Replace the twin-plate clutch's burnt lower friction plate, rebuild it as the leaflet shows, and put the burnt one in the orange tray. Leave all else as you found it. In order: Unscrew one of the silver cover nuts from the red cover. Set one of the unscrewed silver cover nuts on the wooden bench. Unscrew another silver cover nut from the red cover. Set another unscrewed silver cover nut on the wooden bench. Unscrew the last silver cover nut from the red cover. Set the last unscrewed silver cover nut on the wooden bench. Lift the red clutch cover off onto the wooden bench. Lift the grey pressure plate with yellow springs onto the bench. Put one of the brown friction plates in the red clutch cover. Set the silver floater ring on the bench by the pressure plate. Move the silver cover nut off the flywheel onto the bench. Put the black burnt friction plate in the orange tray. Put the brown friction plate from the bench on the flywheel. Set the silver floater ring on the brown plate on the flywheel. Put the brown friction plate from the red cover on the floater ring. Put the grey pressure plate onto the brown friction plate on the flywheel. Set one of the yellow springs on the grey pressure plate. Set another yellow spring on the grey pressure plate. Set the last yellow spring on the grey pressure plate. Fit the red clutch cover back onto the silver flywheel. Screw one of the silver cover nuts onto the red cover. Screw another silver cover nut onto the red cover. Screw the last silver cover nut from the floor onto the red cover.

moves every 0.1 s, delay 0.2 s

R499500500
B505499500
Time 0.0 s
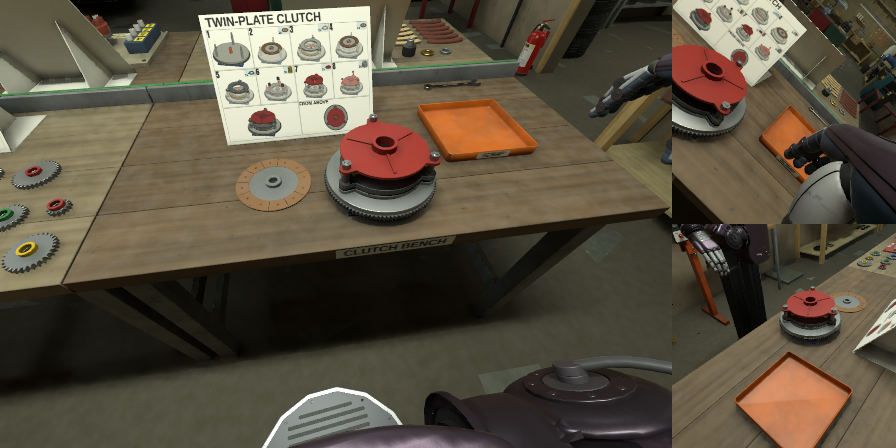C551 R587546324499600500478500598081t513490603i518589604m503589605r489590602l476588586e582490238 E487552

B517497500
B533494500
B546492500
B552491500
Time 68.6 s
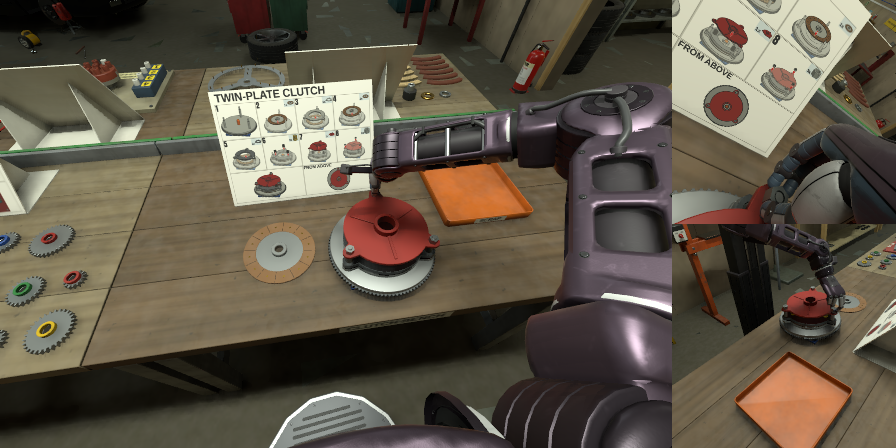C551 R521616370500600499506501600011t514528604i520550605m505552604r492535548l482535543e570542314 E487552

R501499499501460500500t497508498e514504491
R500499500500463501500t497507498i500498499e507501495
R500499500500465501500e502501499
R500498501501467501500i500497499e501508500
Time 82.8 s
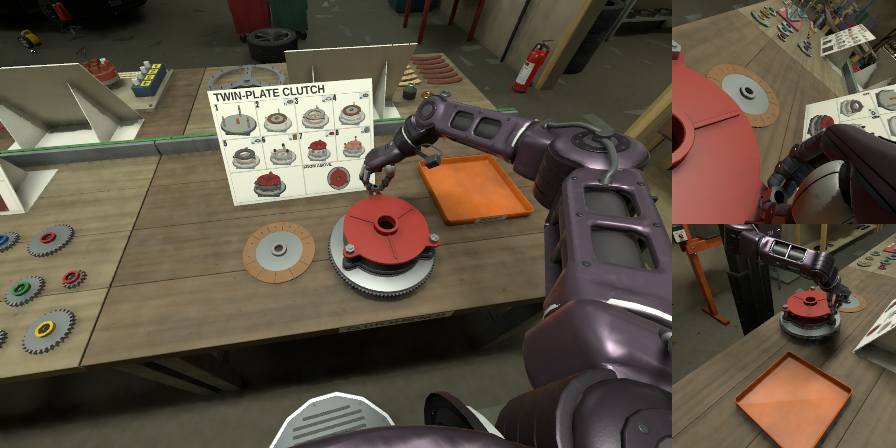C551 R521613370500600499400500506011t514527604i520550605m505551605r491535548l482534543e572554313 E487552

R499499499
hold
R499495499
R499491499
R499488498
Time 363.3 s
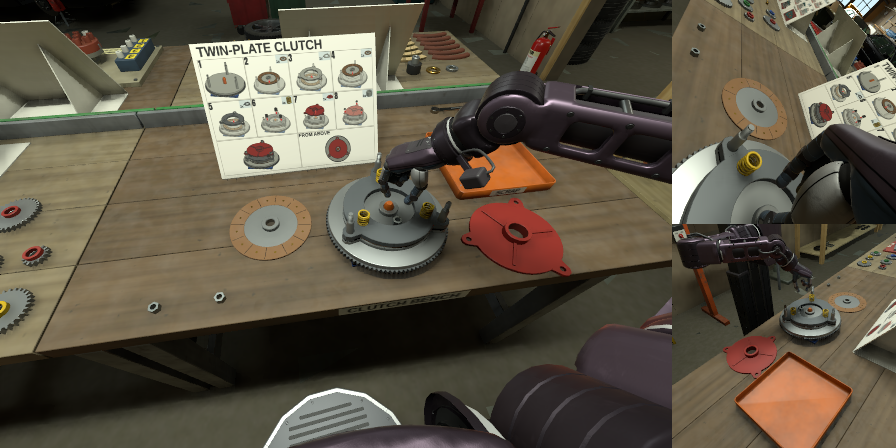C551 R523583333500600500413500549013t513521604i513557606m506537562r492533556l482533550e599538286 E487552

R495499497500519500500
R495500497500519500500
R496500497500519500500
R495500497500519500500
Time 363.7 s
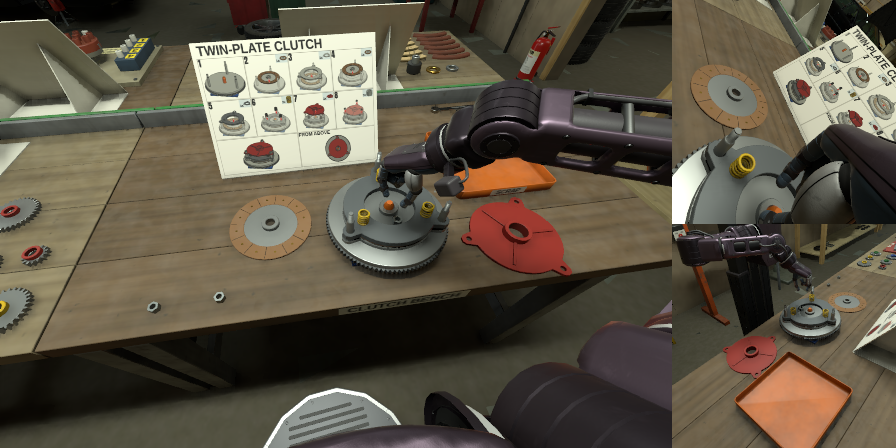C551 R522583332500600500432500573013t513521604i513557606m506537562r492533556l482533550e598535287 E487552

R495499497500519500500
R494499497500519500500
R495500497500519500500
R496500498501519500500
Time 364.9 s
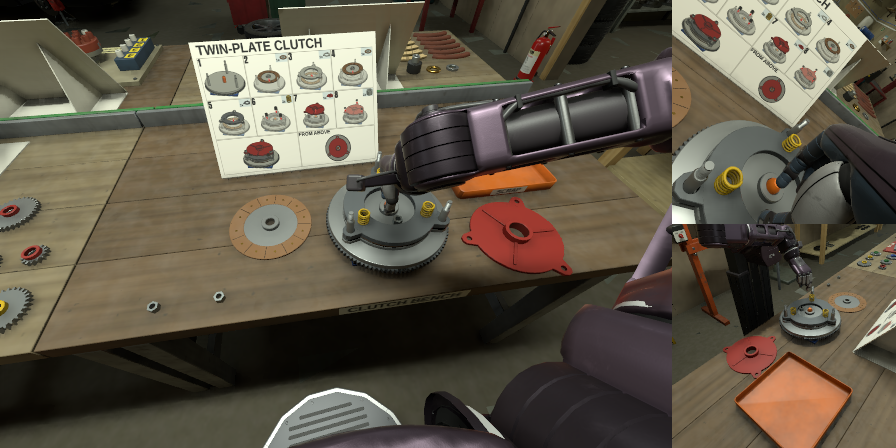C551 R518583329500600501503499600013t513521604i513557606m506537562r492533556l482533550e583522299 E487552

R495513497500519500500e466481511
R497518499500518500500e468489512
R499514500500511500500e480495509
Re492499503
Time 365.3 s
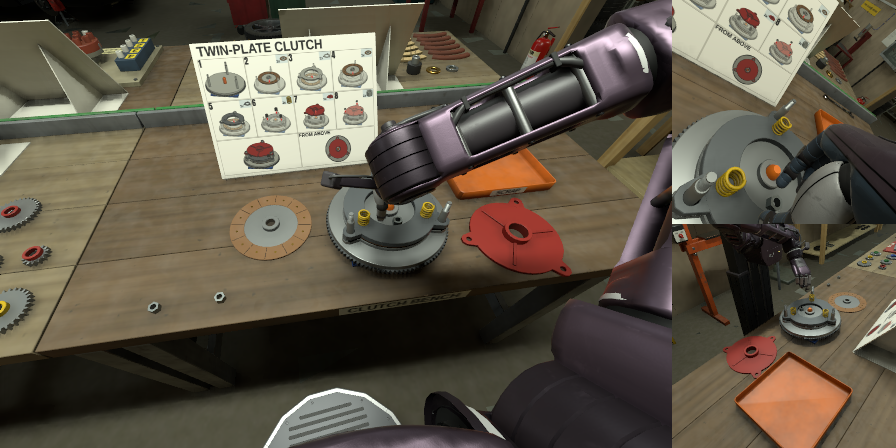C551 R516587328499600501533499594013t513521604i513557606m506537562r492533556l482533550e567512305 E487552

R500500499500501500500
hold
hold
Rt498484500i504508500m499498503r499499504
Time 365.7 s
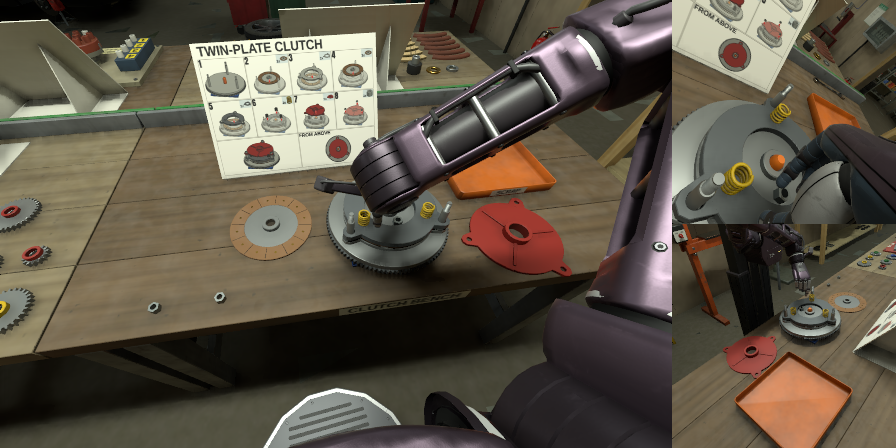C551 R517590328499600501539499592013t513521604i513557606m506537562r492533556l482533550e565511306 E487552

Rt497482500i504510500m499502507r499501507
Ri504510500m499503507r499501507
Ri502511500m499503508r499502507
Ri501509500m500504507r499503507
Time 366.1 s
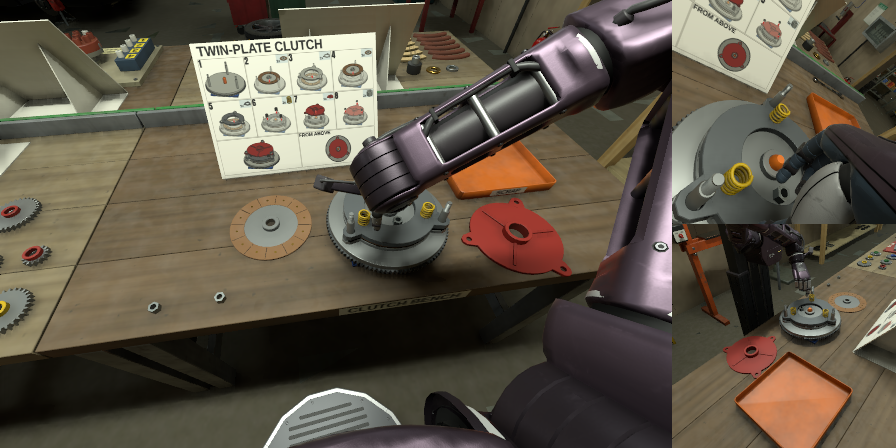C551 R517590328499600501540499592031t511507604i516565606m505537567r491533561l482533550e565511306 E487552

Rm500505507r499503507
Rm500505507r500504507
Rm500506507r500505507
Rm500507507r500505507
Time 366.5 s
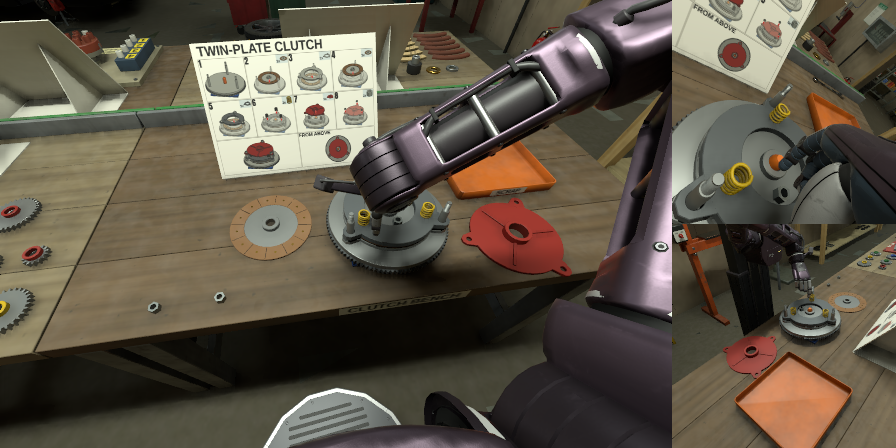C551 R517590328499600501540499592042t510503604i517575606m505541575r490536568l482533550e565511306 E487552

Rm500507506r500506507
Rm499508506r500507507
Rm499508506r500507506
Rm500509505r500508506
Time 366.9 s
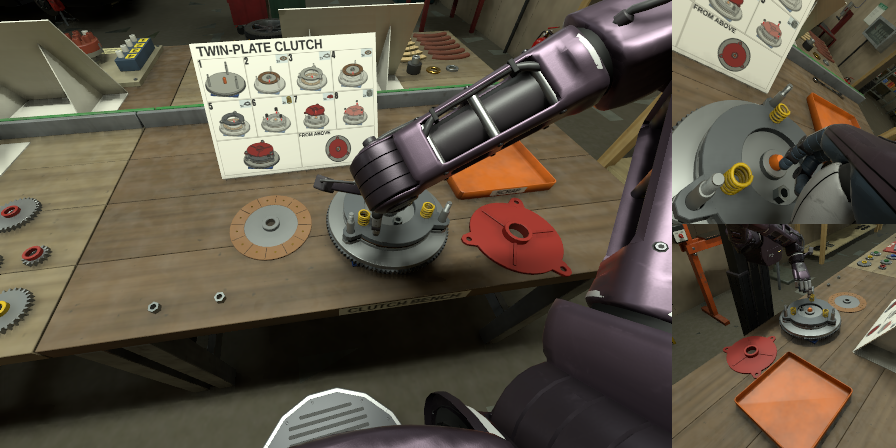C551 R517590328499600501540499592047t510503604i517575606m504550585r490543579l482533550e565511306 E487552

R499501499m500507504r500508505
R499503499m500505504r500509505e497498500
R499504498r500509504e495496500
R499504498m500502503r500508504e494495499
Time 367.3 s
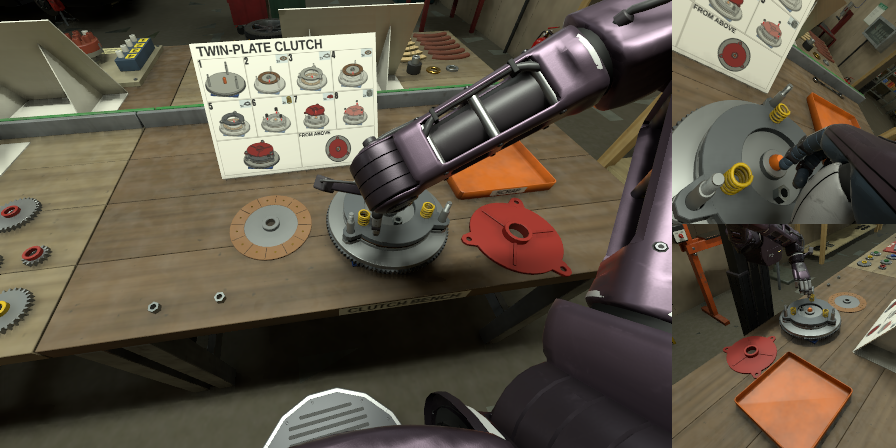C551 R517590328499600501540499592052t510503604i517575606m504560592r490553586l482533550e565511306 E487552

R499504498m500502503r500506503e494495500
R500505499m500502503r500504503e494496500
R499505499m500503503r500503503e494496501
R499505499m500503503r500503503e493497500
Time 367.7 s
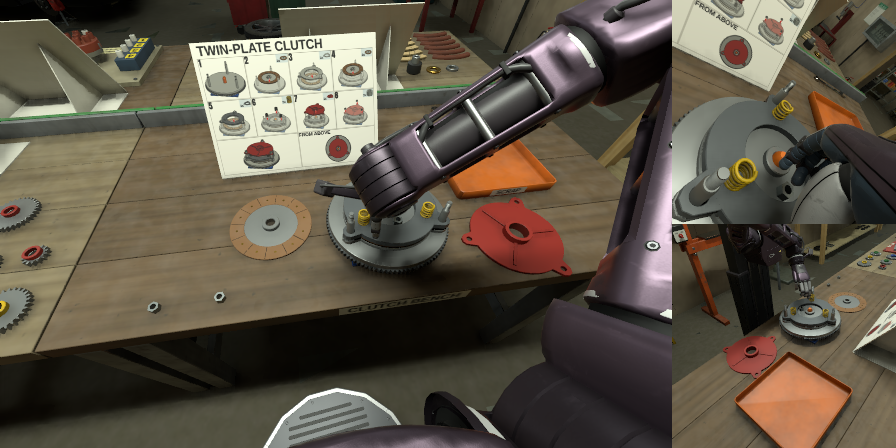C551 R517592328499600501540499592053t510503604i517575606m504563595r490562591l482533550e563509306 E487552

R499504499m500503503r500503503e494498501
R500504500m500503503r500503502e497500501
R500504500m500503503r500503502
Rm500503502r500503502
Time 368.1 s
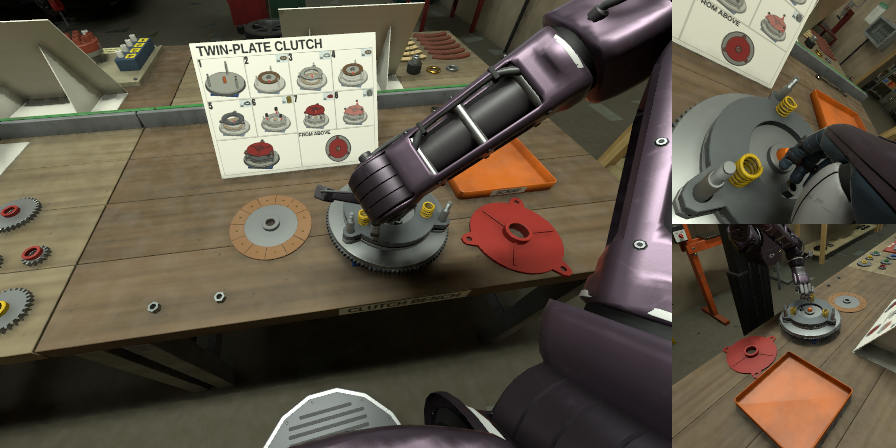C551 R517595328500600501540499592055t510503604i517575606m504567600r490567595l482533550e560508307 E487552

R499500499m500504502r500503502
Rm500504502r500503502
Rr500504502
Rm500503502r500500502
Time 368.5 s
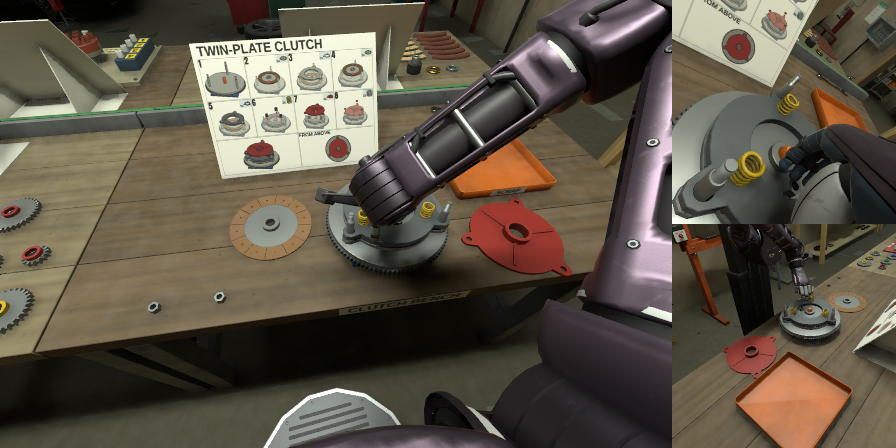C551 R517595328499600501540499592058t510503604i517575606m504572603r490571598l482533550e559509307 E487552

Rr500504502
Rr499511499
Rr499512499
Rr499510499
Rr500506500
Rr500505500
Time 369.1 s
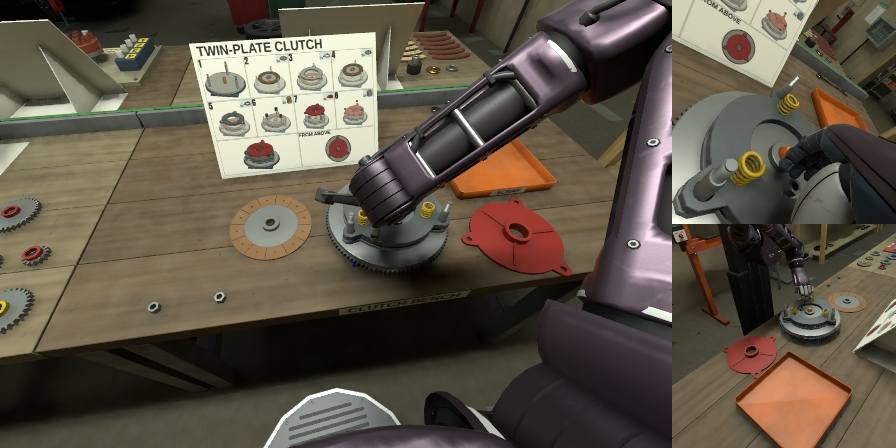C551 R517595328499600501540499592060t510503604i517575606m503575605r489582599l482533550e559508307 E487552

Rr500504500
Rr500504500
Rr500504500
Rr500504500
Rr500504500
Rr499504499
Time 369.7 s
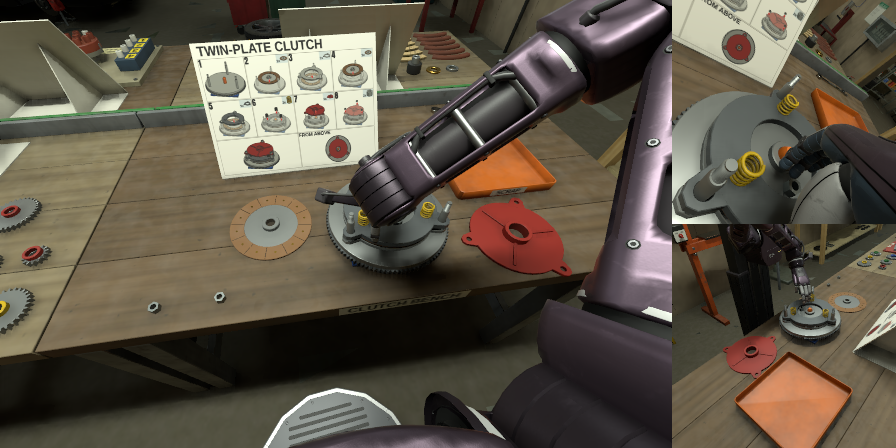C551 R517595328499600501540499592060t510503604i517575606m503575605r489596599l482533550e559508307 E487552

Rr499504499
R500501499501498499500r499504499
R502503498502495499500
R504504497503492499500
R505505498503492499500
R503505499502494499500
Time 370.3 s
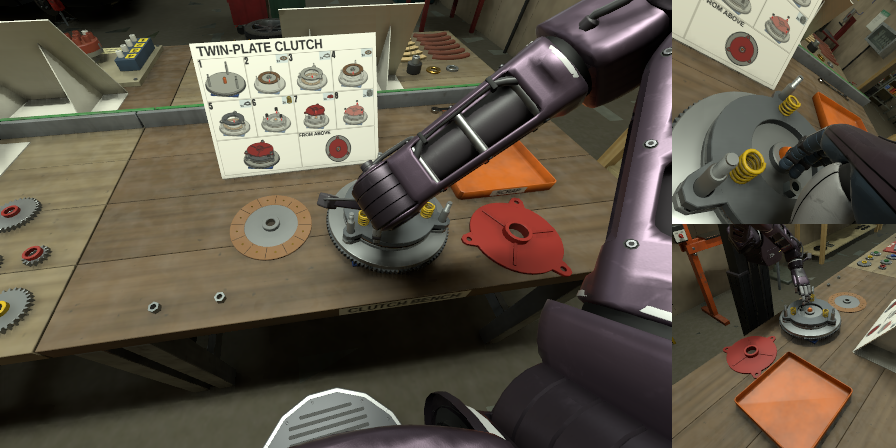C551 R518596328500600503535498594060t510503604i517575606m503575605r488600598l482533550e560509307 E487552

R501506499501497499500
R499505499
hold
R499501499
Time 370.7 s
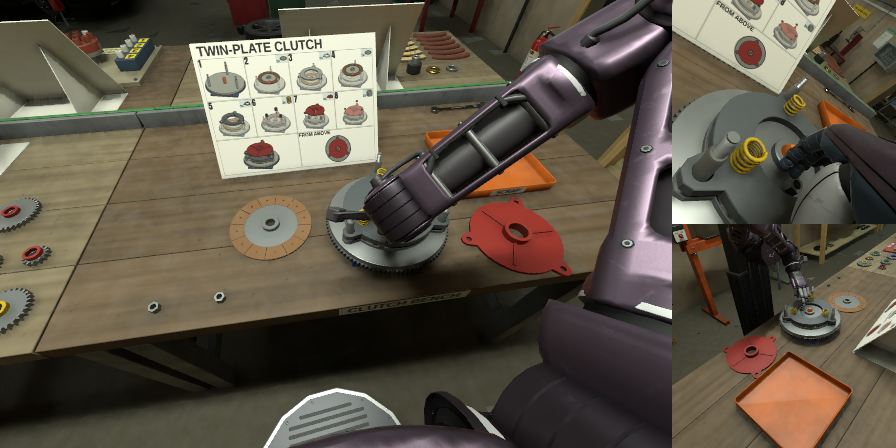C551 R519599328501600505528495596060t510503604i517575606m503575605r488600598l482533550e562512308 E487552

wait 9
R499501499
R499504499
R499505499
R499505499500499501500
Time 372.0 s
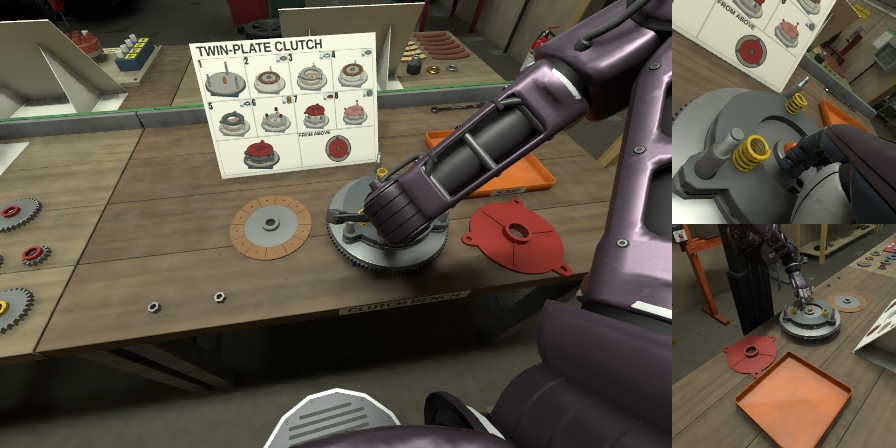C551 R519599328501600505528495596060t510503604i517575606m503575605r488600598l482533550e562512308 E487552

hold
hold
hold
R499498499
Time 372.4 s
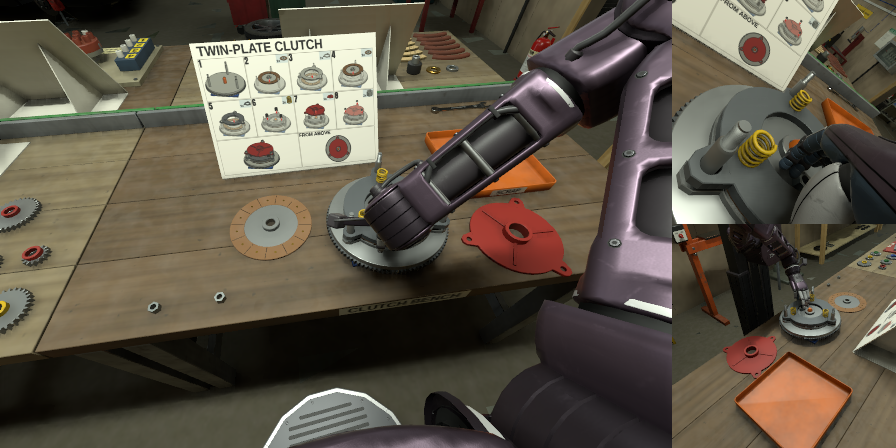C551 R519601327500600505528495596060t510503604i517575606m503575605r488600598l482533550e562514309 E487552

R499492499e498491500
R500484499e498483500
R499476499e500477500
R499472499e502474498
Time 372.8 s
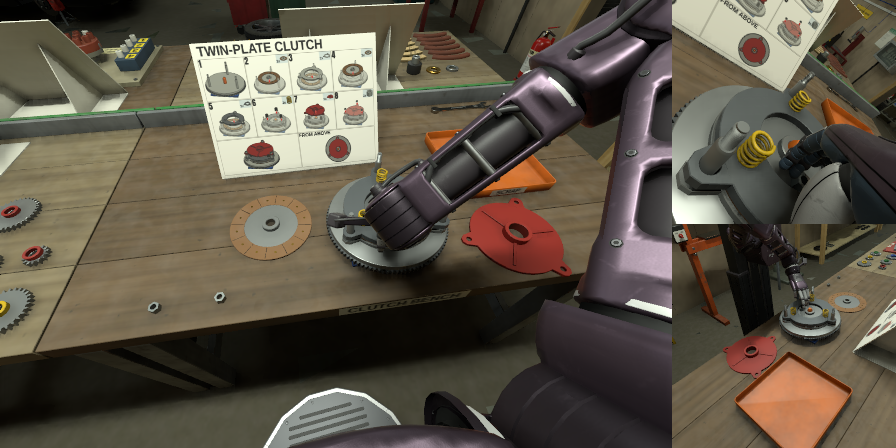C551 R519601327500600505528495596060t510503604i517575606m503575605r488600598l482533550e561512309 E487552

R499471500e502473497
R500474500e501476498
R500476499e500477500
R499476499e500477500
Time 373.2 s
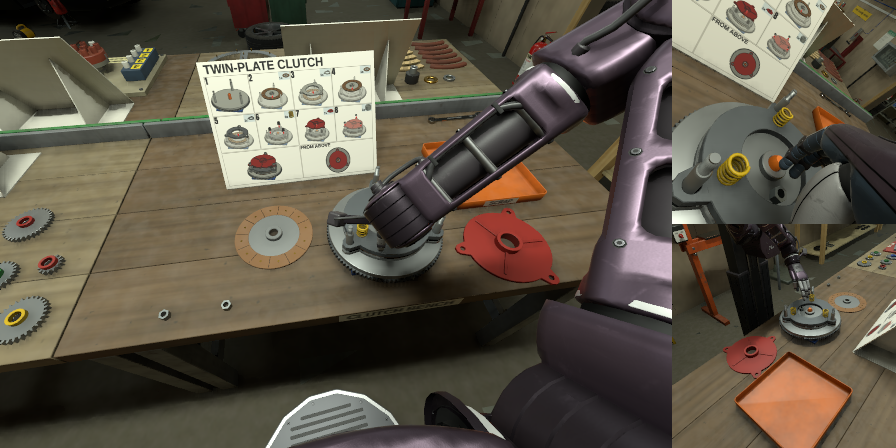C551 R519600327500600505528495596060t510503604i517575606m503575605r488600598l482533550e562512308 E487552

R499478499e499478501
R499483499e498482504
hold
R499498500
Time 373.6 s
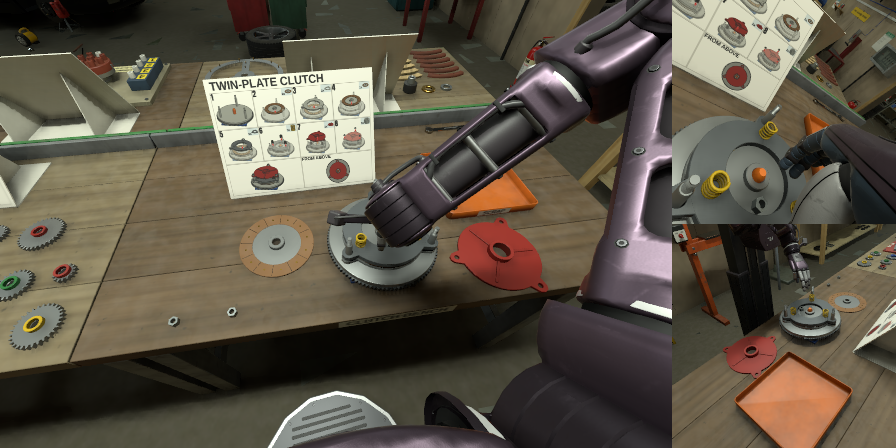C551 R519600327500600505528495596060t510503604i517575606m503575605r488600598l482533550e562512308 E487552

hold
hold
hold
hold
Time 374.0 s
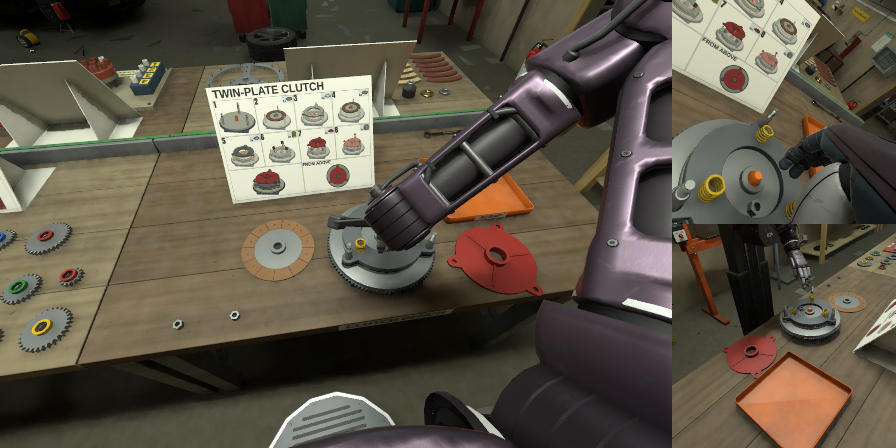C551 R519602327500600505528495596060t510503604i517575606m503575605r488600598l482533550e561514309 E487552

R499514498
R499528498
R499537499
R500536500e496537515
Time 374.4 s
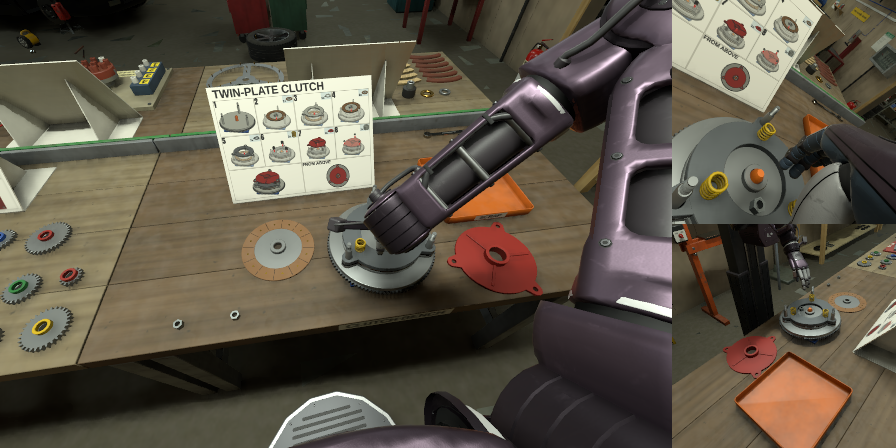C551 R519605327500600505528495596060t510503604i517575606m503575605r488600598l482533550e561515310 E487552

R500529499e499532511
R500519498e499522506
R499514499501500500500e498515504
R498513499
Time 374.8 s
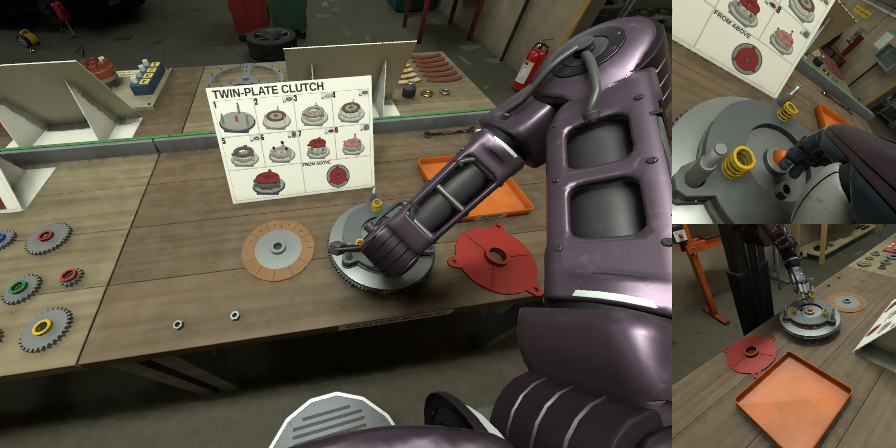C551 R519619327500600505528495596060t510503604i517575606m503575605r488600598l482533550e559529316 E487552

R498508500
hold
hold
hold
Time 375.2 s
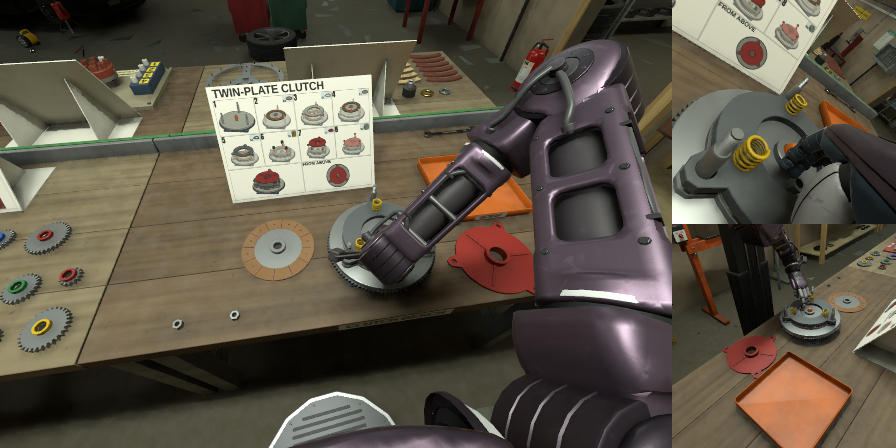C551 R519623327501600506528495596060t510503604i517575606m503575605r488600598l482533550e558534318 E487552

R500502499
R500504499
R500505498
R499504498
R499504499
